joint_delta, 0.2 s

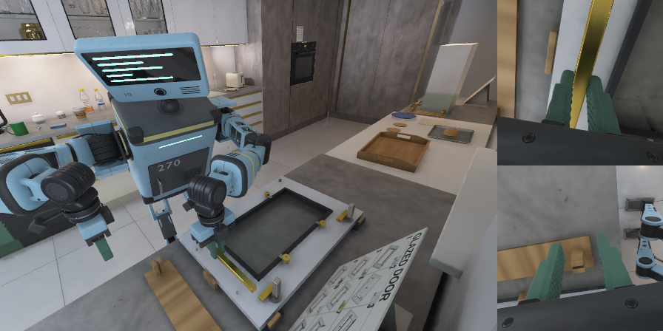R joints 149 71 -113 125 -79 89 -46, 401 -331 166, 0 0 -100, -99 -14 0, 34. L joints 114 -6 -83 61 -98 95 73, 540 -85 103, -1 0 -100, -10 100 0, 15. Torso joints 384. Base. Camera 960 -261 610, -72 51 -47, 61 79 -5

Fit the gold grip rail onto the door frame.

R500500500501500500501500 L479468484455483472488485 B500500500
